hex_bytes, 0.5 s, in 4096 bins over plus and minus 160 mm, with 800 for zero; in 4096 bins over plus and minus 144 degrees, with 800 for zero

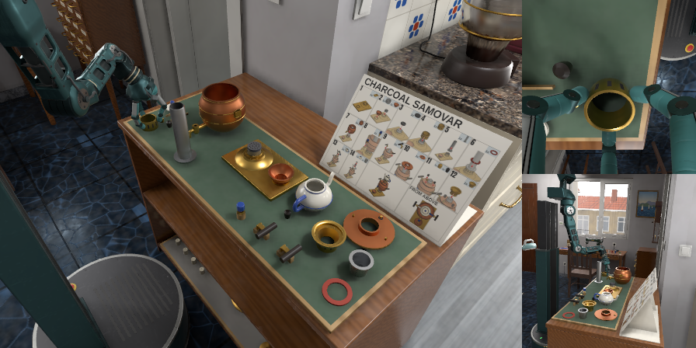R -390 734 1099, 0 100 0, -99 0 -17, 57, tips 0 -36 153, 32 18 153, -32 19 152. Base. Camera 778, 0 67 74, 100 0 0

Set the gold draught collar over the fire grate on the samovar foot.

800801794800800800BD08008BE7C271B7787988CD77E7A8800800800
